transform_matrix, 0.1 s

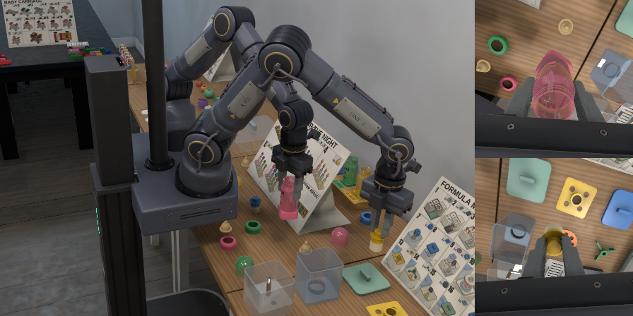R 379 -515 242, 0 0 -100, 35 -94 0, 20. L 269 -258 219, 0 0 -100, 29 -96 0, 48. Base. Camera -307 -1322 954, 32 82 -47, 93 -35 3
right matrix: 0.937 0.348 -0.001 0.379 0.348 -0.937 0.001 -0.515 0.000 -0.001 -1.000 0.242; gripper: 0.020
left matrix: 0.956 0.292 0.001 0.269 0.292 -0.956 -0.002 -0.258 0.001 0.002 -1.000 0.219; gripper: 0.048
base: 0.000 0.000 0.000

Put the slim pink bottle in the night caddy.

right matrix: 0.937 0.348 -0.001 0.385 0.348 -0.937 0.000 -0.506 -0.001 0.000 -1.000 0.242; gripper: 0.014
left matrix: 0.956 0.293 -0.001 0.274 0.293 -0.956 0.002 -0.255 0.000 -0.002 -1.000 0.273; gripper: 0.040
